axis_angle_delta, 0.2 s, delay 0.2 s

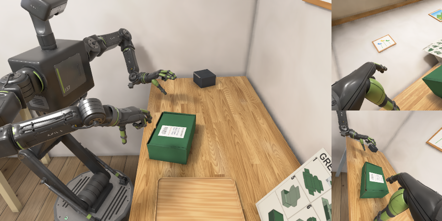R 478 -159 1025, 10 24 -97, 40 88 26, 96, tips 15 -12 123, 24 104 125, 7 106 126, -10 40 66, -21 39 59. L 437 317 963, 87 -10 -47, -47 5 -88, 96, tips 15 12 123, 24 -106 124, 7 -106 125, -10 -40 66, -21 -39 60. Base. Camera 827 -749 1543, -30 78 -55, 94 34 -5

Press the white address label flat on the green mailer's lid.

done
